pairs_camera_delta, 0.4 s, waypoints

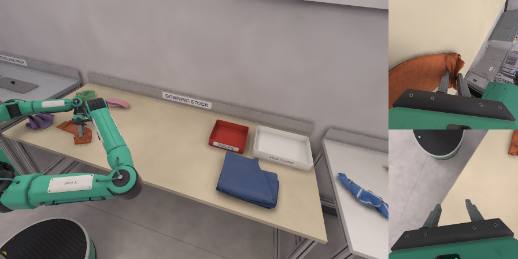R -428 67 1000, -7 78 63, -41 -60 69, 61. L -701 38 1272, 15 98 -14, 22 -18 -96, 20. Base. Camera 901, 7 -78 -62

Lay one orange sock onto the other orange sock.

R: position x=+0 y=+0 z=+0 | L: position x=-2 y=-21 z=-3 rotation rx=+4.6 ry=-0.9 rz=+1.0 | base forward=+0 left=+0 turn_left=+0.0
